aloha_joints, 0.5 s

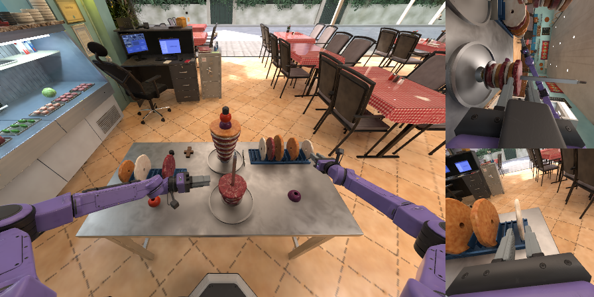R joints 62 64 89 65 94 -8 -1, 694 -515 103, 93 1 -37, 1 -100 0, 23. L joints 75 59 72 105 26 -37 -42, 486 68 170, 21 -97 -14, -14 -17 98, 28. Torso joints 778. Base. Head 0 45. Camera 132 0 717, 71 0 -70, 0 -100 0
[1.316, 1.030, 1.251, 1.828, 0.449, -0.644, -0.731, 0.29, 1.084, 1.114, 1.558, 1.130, 1.648, -0.135, -0.012, 0.25, 0.778, 0.000, 0.000, 0.000, 0.002, 0.781]

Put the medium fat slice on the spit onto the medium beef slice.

[1.678, 1.226, 1.001, 1.967, 0.050, -0.460, -0.628, 0.30, 1.084, 1.114, 1.558, 1.130, 1.648, -0.134, -0.013, 0.25, 0.778, 0.000, 0.000, 0.000, 0.003, 0.781]
